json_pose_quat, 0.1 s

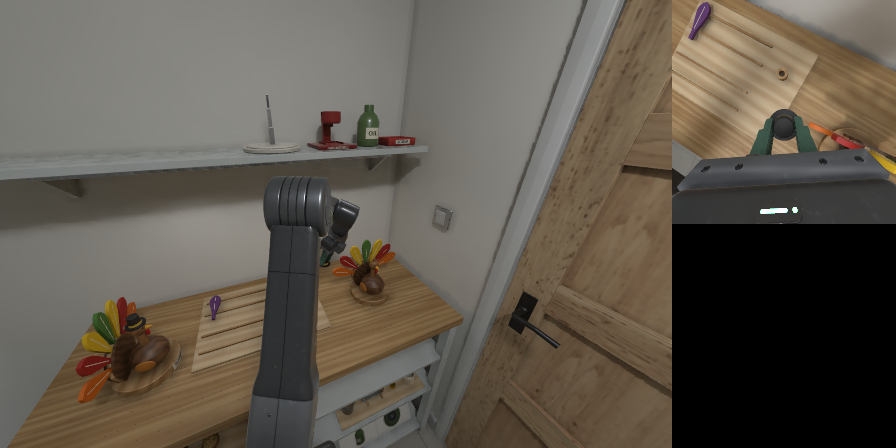R 603 -265 1079, 28 27 -92, 57 -82 -7, 28. Base. Camera -83 -36 1569, 84 -34 -42, -37 -93 0
{"arm": {"position": [0.603, -0.265, 1.079], "rotation": [0.090, -0.938, -0.285, -0.175], "gripper": 0.028}, "base": [0.000, 0.000, 0.000]}

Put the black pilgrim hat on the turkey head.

{"arm": {"position": [0.591, -0.330, 1.104], "rotation": [0.091, -0.935, -0.293, -0.179], "gripper": 0.020}}
